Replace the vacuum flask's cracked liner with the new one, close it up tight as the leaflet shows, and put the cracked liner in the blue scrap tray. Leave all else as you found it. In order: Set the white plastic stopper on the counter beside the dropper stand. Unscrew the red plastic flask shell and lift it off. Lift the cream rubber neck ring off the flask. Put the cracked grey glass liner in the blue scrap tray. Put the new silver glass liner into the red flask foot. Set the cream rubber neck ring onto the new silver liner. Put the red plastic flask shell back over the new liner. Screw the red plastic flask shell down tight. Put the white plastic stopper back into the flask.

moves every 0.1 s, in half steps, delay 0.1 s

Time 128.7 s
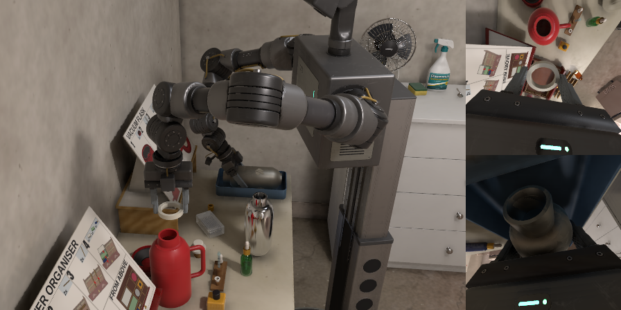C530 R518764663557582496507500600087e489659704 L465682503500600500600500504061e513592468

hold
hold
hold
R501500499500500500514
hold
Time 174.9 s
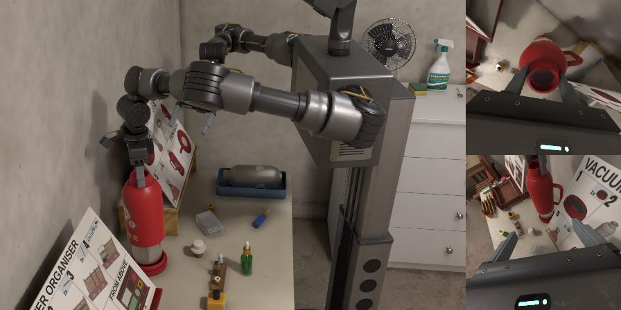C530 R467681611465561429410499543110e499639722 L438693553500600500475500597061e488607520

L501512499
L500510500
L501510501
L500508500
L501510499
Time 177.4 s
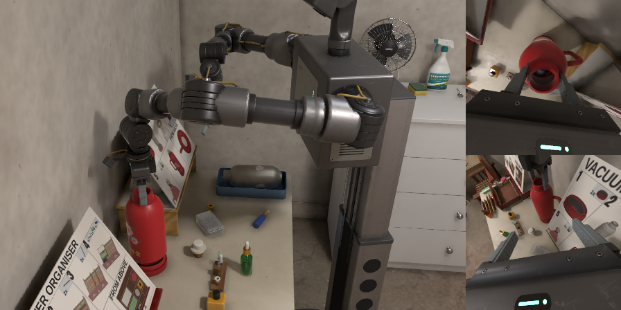C530 R467681611465561429410499543110e499639722 L438708553500600500475500597061e486617520

L499512499e499520499
L499510499
L500506500
hold
hold
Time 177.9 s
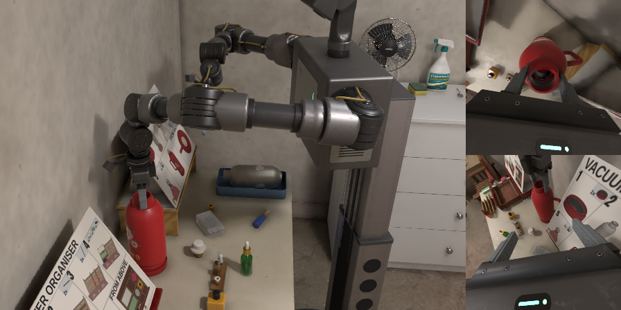C530 R467681611465561429410499543110e499639722 L438711553500600500475500597061e486620520

hold
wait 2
L500500497
L500502497
L500504497
L499504499
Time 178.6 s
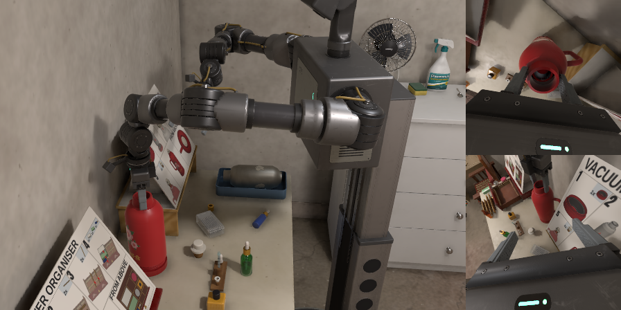C530 R467681611465561429410499543110e499639722 L438712553500600500475500597061e486621520

L499504499
L500504500
L503504500
L503504500
hold
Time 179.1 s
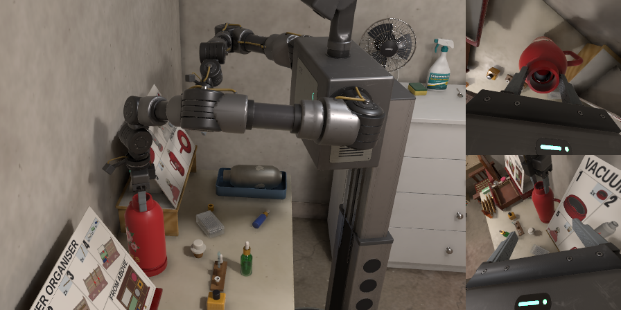C530 R467681611465561429410499543110e499639722 L438713553500600500475500597061e486622520

L500502500
L500502500
L500504500
L500504500
hold
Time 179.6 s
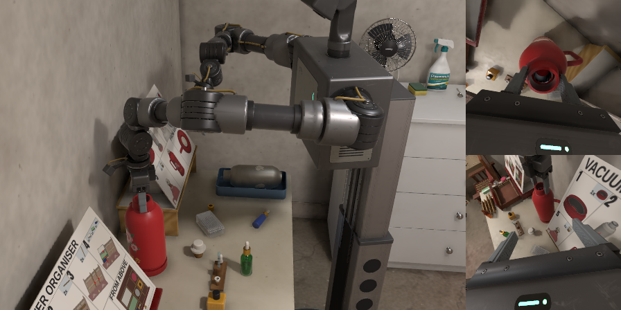C530 R467681611465561429410499543110e499639722 L437714553500600500475500597061e485623520

L503502500
L500504500
L500506500
L500508500
L500500500
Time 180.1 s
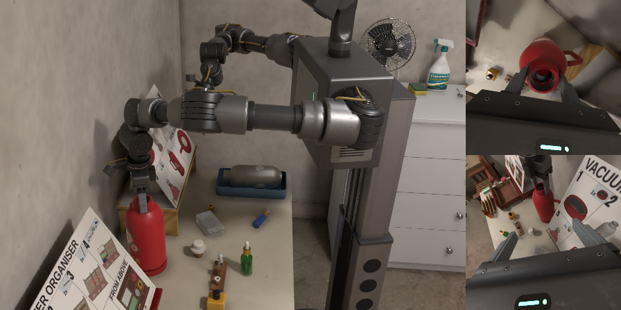C530 R467681611465561429410499543110e499639722 L438714553500600500475500597061e485623520

hold
hold
hold
hold
hold
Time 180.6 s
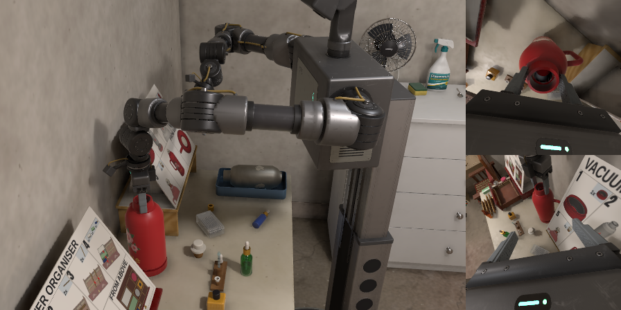C530 R467681611465561429410499543110e499639722 L438714553500600500475500597061e485623520

L500502500
L500504500
L500508500
hold
L500510500500504500500
L499510501500514500500
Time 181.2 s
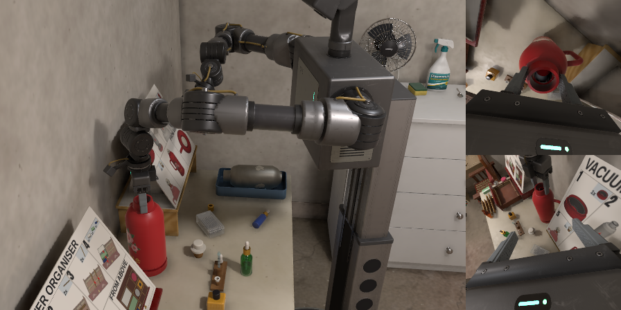C530 R467681611465561429410499543110e499639722 L438714553500600500475500597061e485623520

L499510501500522500500
L499512501500526500500
L500512500500538500500
L500510500500560500500
L500510500500580500500
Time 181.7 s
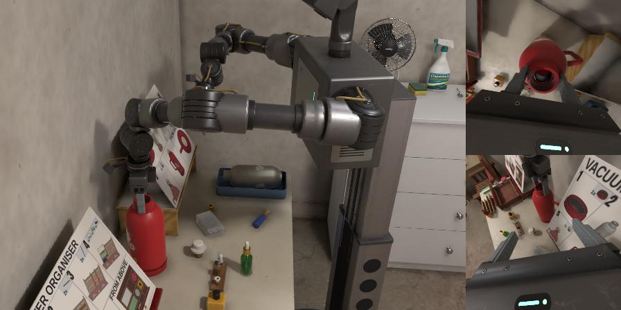C530 R467681611465561429410499543110e499639722 L438714553499600500502500600061e486622520

L500512500499590499500
L500512500499592499500
L500510500499592499500
L499510499500592500500
L499510499500592500500
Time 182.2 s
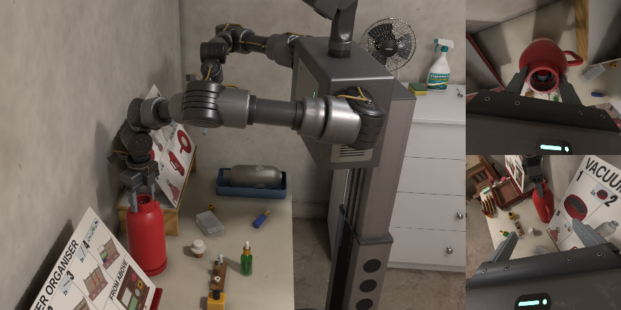C530 R467681611465561429410499543110e499639722 L438714553500600500563500578061e486619522

L499512499500590500500
L499512499499592501500
L497510497499592501500
L497510497499594501500
L497512497499592501500
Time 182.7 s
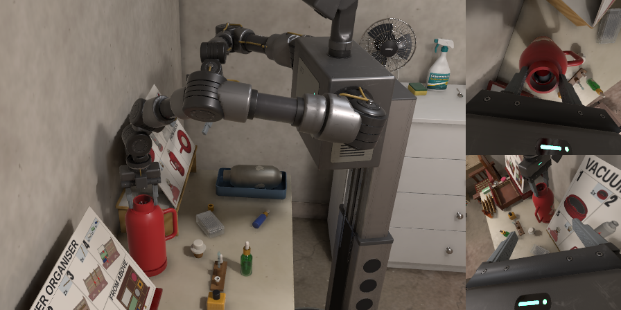C530 R467681611465561429410499543110e499639722 L438714553500600500600500508061e487614525

L497512497500592500500
L497512497500592500500
L497510497500592500500
L497510497500590500500
L496512499500592500500
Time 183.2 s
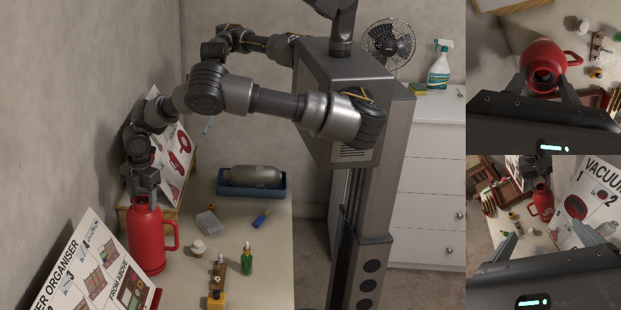C530 R467681611465561429410499543110e499639722 L438714553500600500579500439061e487610528

L499512499500592500500
L500512500500592500500
L499510499500592500500
L497510500500592500500
L499512501500594500500
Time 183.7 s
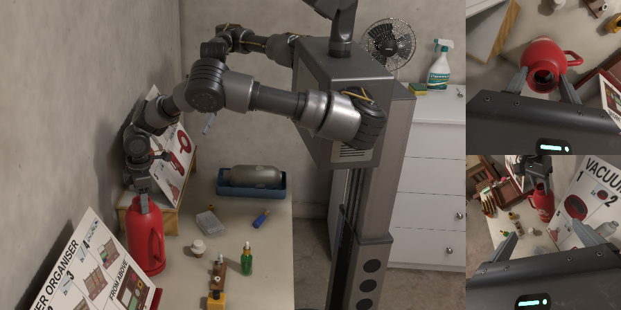C530 R467681611465561429410499543110e499639722 L438715553500600500518500402061e488609529

L499510501500594500500
L500510500500592500500
L500510500500590500500
L500512500500592500500
L501510501499592499500
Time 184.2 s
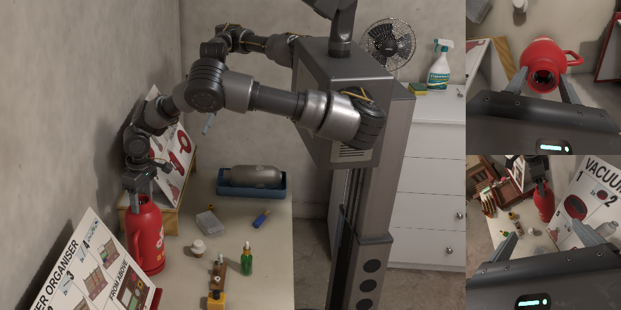C530 R467681611465561429410499543110e499639722 L438715553499600500447500416061e488609528

L501510501499592499500
L501510501499592499500
L501512501499592499500
L501512499500590500500
L501510499500592500500
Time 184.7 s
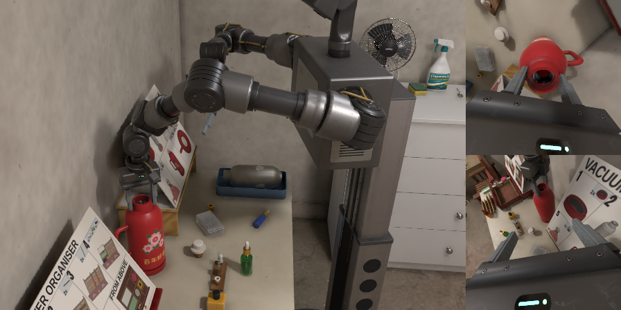C530 R467681611465561429410499543110e499639722 L438715553500600500406500467061e488609529

L501510499500592500500
L503510500500592500500
L503512500500592500500
L503512500500586500500
L504510498500574500500
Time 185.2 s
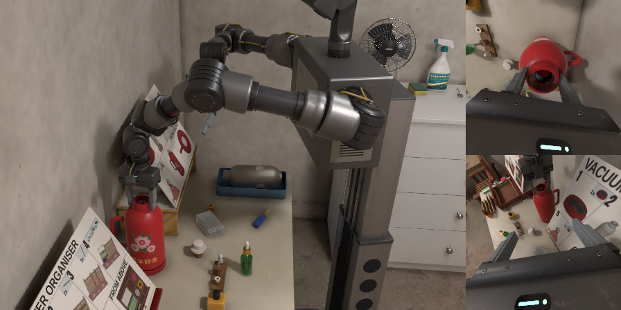C530 R467681611465561429410499543110e499639722 L438715553500600500410500545061e488610529

L503510497500554500500
hold
hold
hold
L501502499
L503504497500502500527
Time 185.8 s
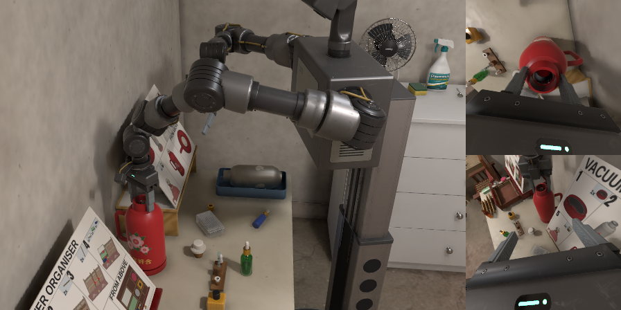C530 R467681611465561429410499543110e499639722 L438715553499600500423500564061e488609529

hold
hold
hold
hold
hold
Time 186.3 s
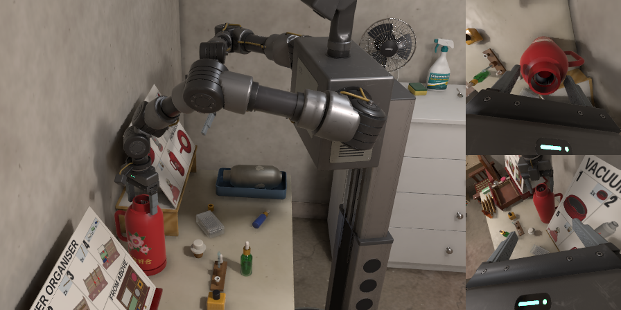C530 R467681611465561429410499543110e499639722 L438715553499600500424500565088e488609529

hold
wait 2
L500484500499492499500e498502490
L500472500499478499500
L499474501501442499500e495522468
L500490500500408500500e491550461
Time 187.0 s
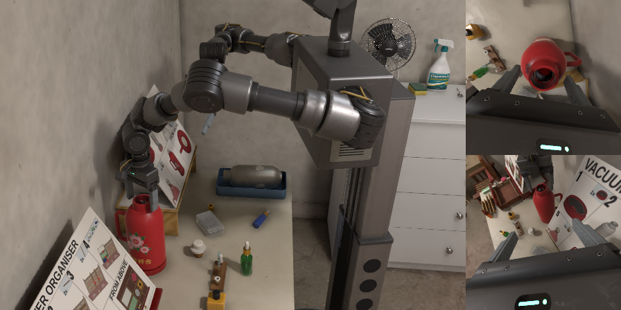C530 R467681611465561429410499543110e499639722 L438712553500600499418500558088e488609527

L501500499500384500500
L500500497500378500500
L500502497500378500500
L501500499500378500500
L501498501500376500500
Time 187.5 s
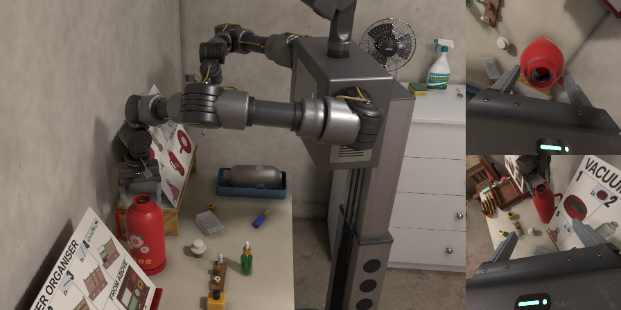C530 R467681611465561429410499543110e499639722 L438712553500600500408500460088e486620520

L501500501500376500500
L500500500500378500500e499512501
L500500500499378499500e500502503
L500498500500378500500e500498503
L501500501500378500500e500504500
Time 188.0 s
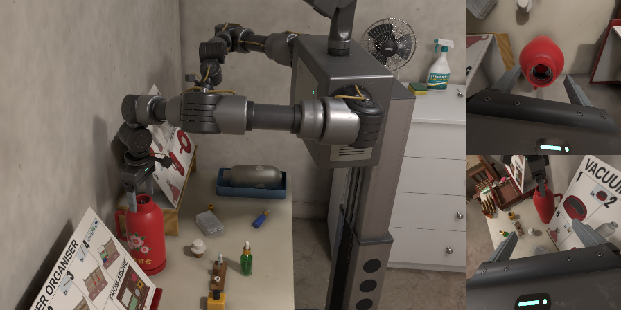C530 R467682611466561429410500543110e499640722 L438712553500600500485500401088e485623520

L499496501500378500500e500498500
L500504500500376500500e500500503
L500502500500378500500e500498503
L500498500500378500500e500498500
L501500499500378500500e500502500
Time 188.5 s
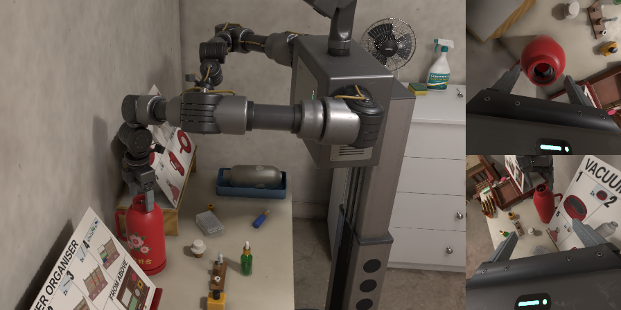C530 R467681611465561429410500543110e499639722 L437711553500600500575500434088e485623520

L501500499500378500500e500502500
Re499502499 L501498499500376500500e500500500
L503502500499378499500e501502501
L503504500499378499500e503502500
Re497496500 L499496499500378500500e501494501
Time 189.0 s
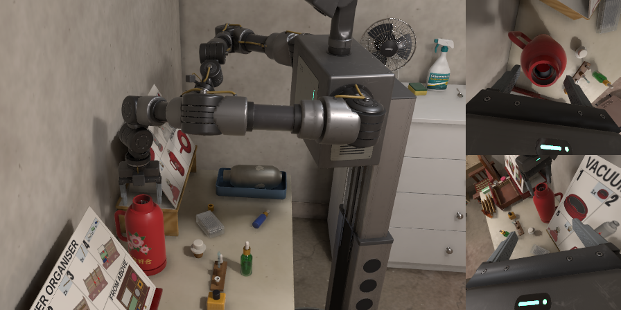C530 R467682611465561429410499543110e499640722 L438712553500600500598500518088e485624520

L499498499500378500500
L501500499500378500500e499502499
L503504497500378500500e500502500
L500500497500378500500e500498500
L500502500500376500500
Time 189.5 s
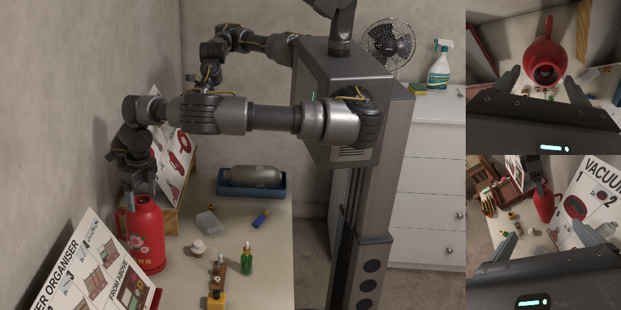C530 R467681611465561429410499543110e499639722 L438712553500600500529500596088e485624519

L500498503500382500500
L501502501500422500500
L500500500500466500500
hold
L500500500500500500500
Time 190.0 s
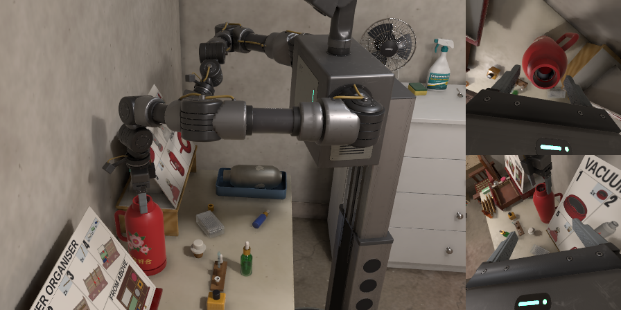C530 R467681611465561429410499543110e499639722 L438712553500600500475500597088e485627519

hold
L501502501500500500488
L502508504
L502512507500500500484
L500516506
L500512503
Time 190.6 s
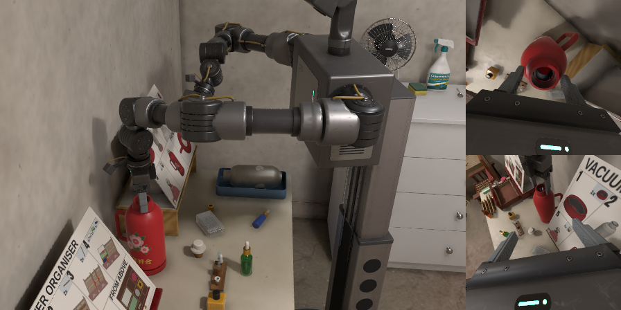C530 R467681611465561429410499543110e499639722 L438714554500600500474500597072e485628520

L500508500
hold
hold
L501500499500500500460
L501500499500500500460
L500500500500500500460
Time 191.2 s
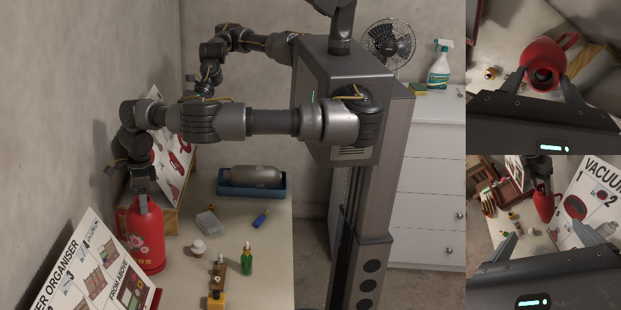C530 R467681611465561429410499543110e499639722 L438715554500600500474500597068e485629520

L500498500500500500460
L500498500500500500490
L500498500500500500490
L500498500500500500490
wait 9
L500500500
L500506500
L500512500
L500518500
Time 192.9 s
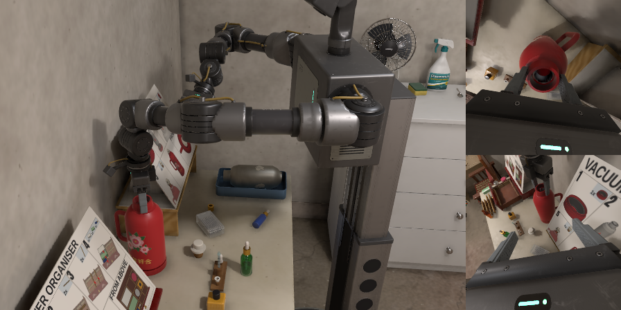C530 R467681611465561429410499543110e499639722 L438715554500600500474500597061e485629521

L500520500500506500500
L500520500500514500500
L500522500501524499500
L500522500501528499500
L500522500501540499500
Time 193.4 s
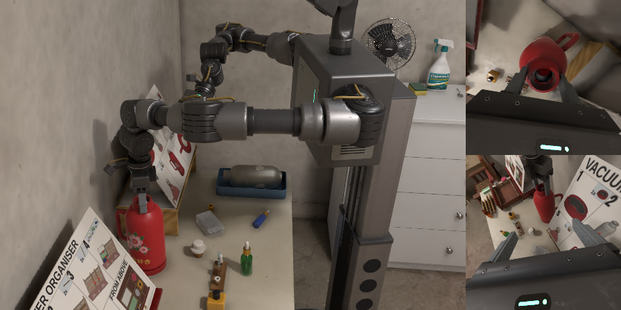C530 R467681611465561429410499543110e499639722 L438715554500600500484500599061e485629521

L500520500501560499500
L500520500501578499500
L500522500501586499500
L500522500499588499500
L500522500499586499500
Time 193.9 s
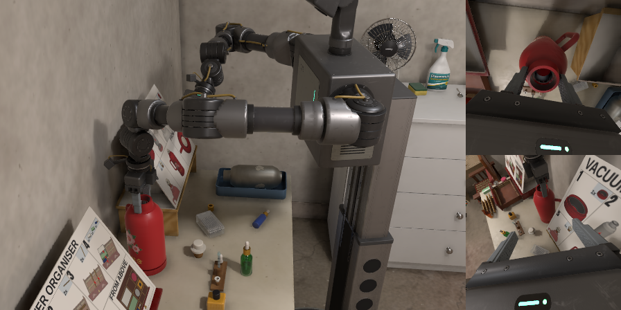C530 R467681611465561429410499543110e499639722 L438715554500600500536500593061e485626521

L500520500499588499500
L500522500499588499500
L499522499500588500500
L501522499500588500500
L499522499500586500500
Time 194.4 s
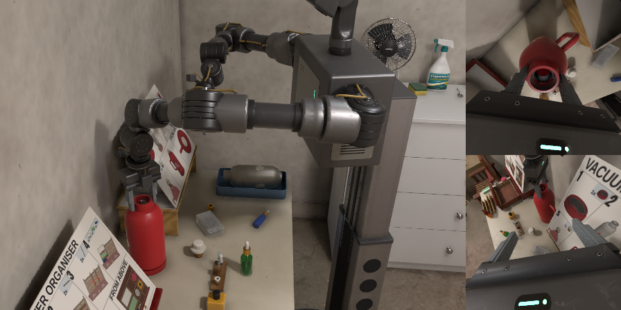C530 R467681611465561429410499543110e499639722 L438715554500600500588500548061e485622522

L499520499499586499500
L499522499499586499500
L500522500500588500500
L499522499500588500500
L499522499500588500500
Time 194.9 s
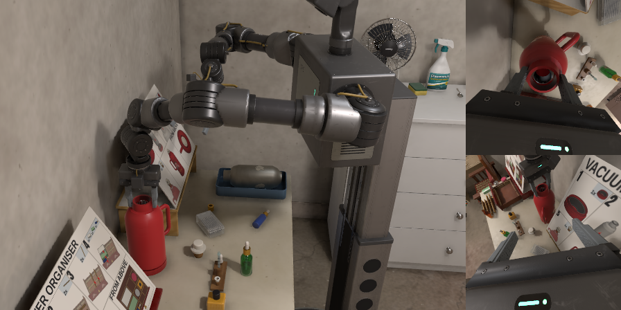C530 R468681611465561429410499543110e499639722 L438715554500600500598500481061e486618524

L499522499500588500500
L499522499500588500500
L499522499500586500500
L499522499499586499500
L499522499500588497500
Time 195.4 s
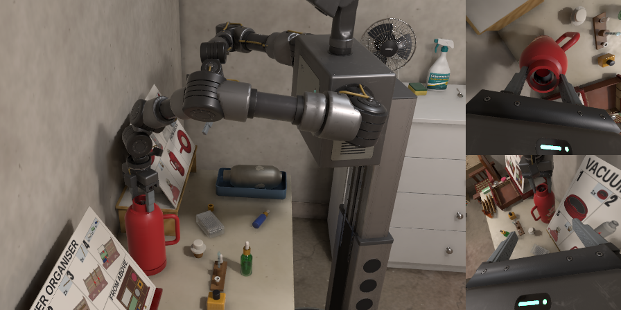C530 R468681611465561429410499543110e499639722 L438715554499600500563500422061e486614526

L500522500500588497500
L500522500500588497500
L499522499499588499500
L499522499500588500500
L500522500500586500500
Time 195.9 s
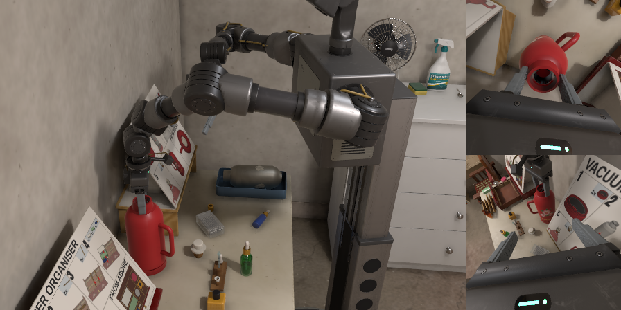C530 R468681611465561429410499543110e499639722 L438716554500600500497500400061e487611529

L500522500499586499500
L499522499499586499500
L499522499499588499500
L500522500499588499500
L500522500499588499500
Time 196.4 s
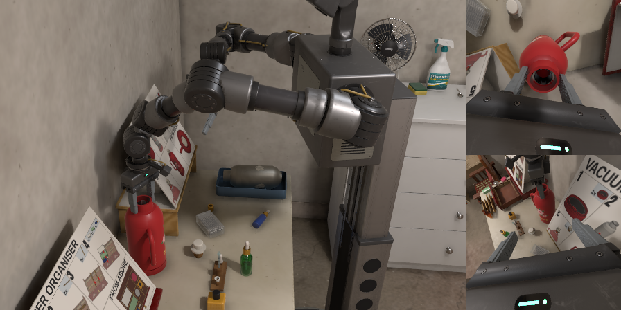C530 R467681611465561429410499543110e499639722 L438716554500600500439500421061e487610530

L500522500500586500500
L500522500501586499500
L500522500501588499500
L500522500499588499500
L500522500499588499500
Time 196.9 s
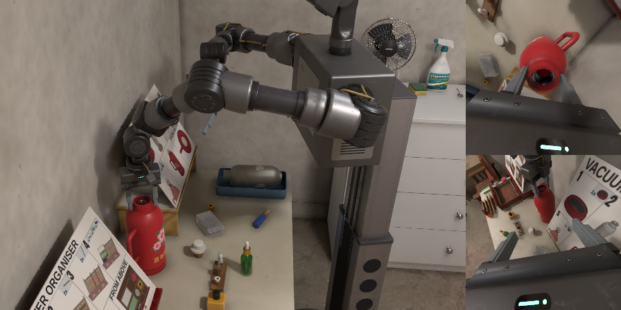C530 R467681611465561429410499543110e499639722 L438716554500600500401500486061e487611530

L500522500499586499500
L500522500501588499500
L500522500501582499500
L500522500501570499500
L500522500501550499500
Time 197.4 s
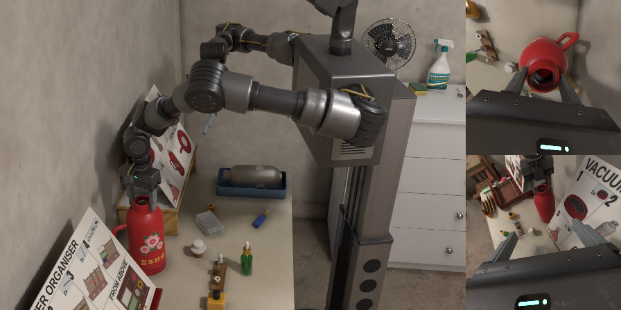C530 R467681611465561429410499543110e499639722 L438716554500600500414500551061e487611530

hold
L500522500500510497500
hold
hold
L497506500500500500500
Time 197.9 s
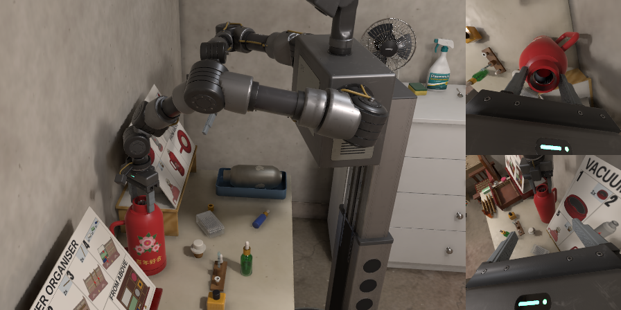C530 R468681611465561429410499543110e499639722 L438716554500600500423500564061e487611530

L501508501500502500527
hold
hold
hold
hold
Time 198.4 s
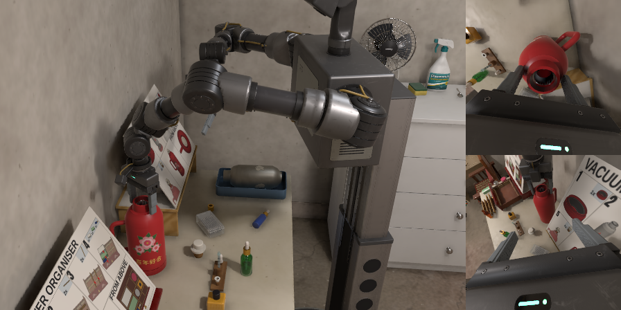C530 R467681611465561429410499543110e499639722 L438717554500600500424500565084e487611529

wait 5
L500502500
hold
L500502500
hold
hold
L500486497500492500500e498498490
L499472499500478500500e500498480
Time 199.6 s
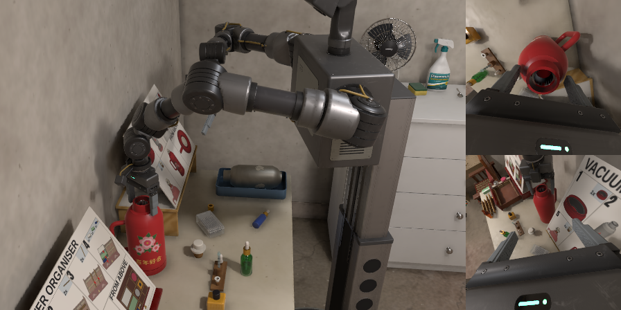C530 R467681611465561429410499543110e499639722 L438717554500600500424500565088e487611529

L499472499500442500500e495520468
L500488500500408500500e492548465
L501498499501386499500
L500502497500380497500
L500500497499380499500
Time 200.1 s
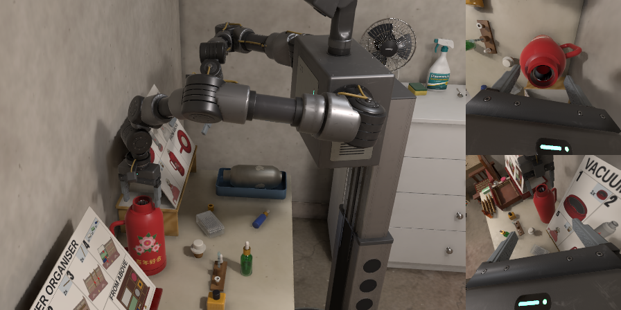C530 R467681611465561429410499543110e499639722 L437713554500600500400500509088e486618522

L501500501499378499500
L501500501499378501500
L500500500500378500500
L500500497500380500500e498516496
L501502499500380500500e499508499
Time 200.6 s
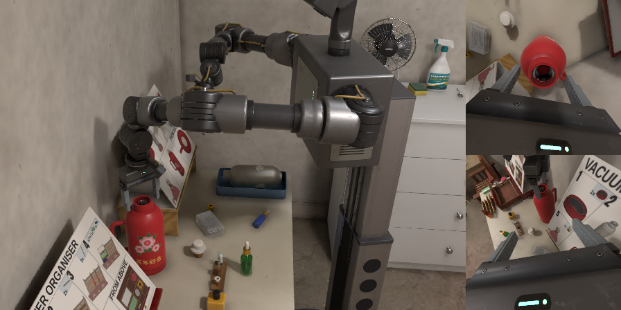C530 R467681611465561429410499543110e499639722 L437713554500600500438500421088e485625521

Re500500500 L500500500499380501500e500500500
L504504501500380500500e500502500
L501500501500380500500e500500500
L500496500500378500500e501494501
L500502500500378500500
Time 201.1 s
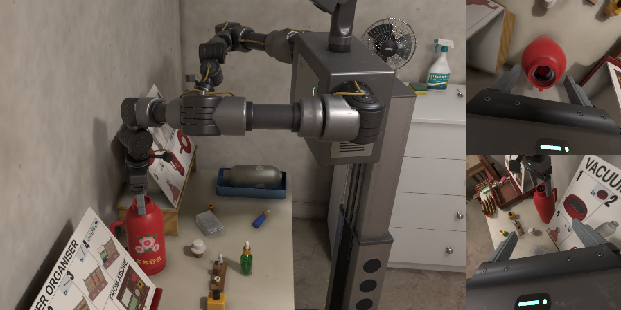C530 R467681611465561429410499543110e500638722 L438713554500600500531500405088e485625521

L500500500500386500500e500500500
L500500500500422500500
hold
hold
hold
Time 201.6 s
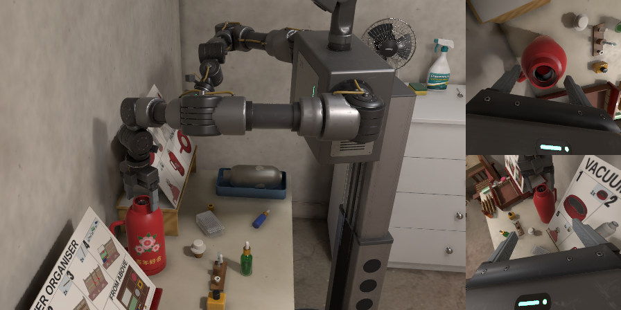C530 R467681611465561429410499543110e500638722 L437713554500600500582500442088e485625521

hold
L501504499500500500488
L504508498500500500484
L506512500
L506512500
hold
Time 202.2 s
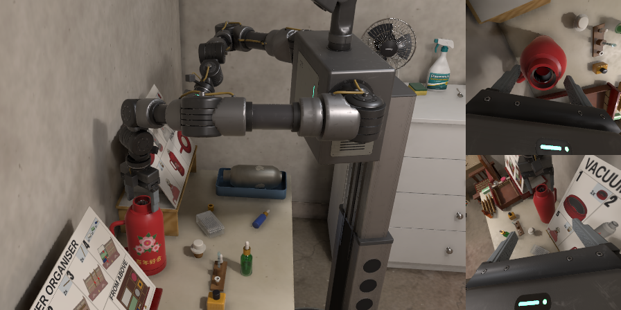C530 R467681611465561429410499543110e500638722 L438715554500600500582500442088e485626520

hold
L500500500
L500500500500500500460
L500500500500500500460
L500500500500500500460
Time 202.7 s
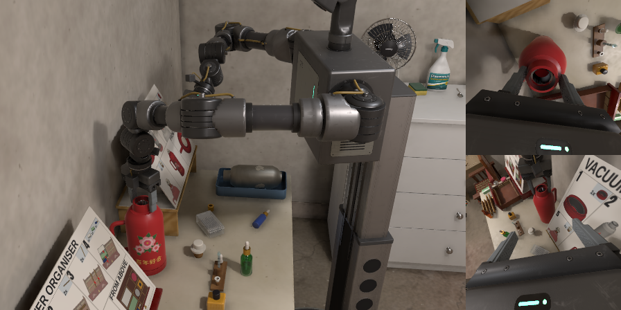C530 R467681611465561429410499543110e500638722 L438716554500600500582500442061e485626520

L501500499500500500490
L501500499500500500490
L501500499500500500490
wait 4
R501494499 L501498499
L501504499
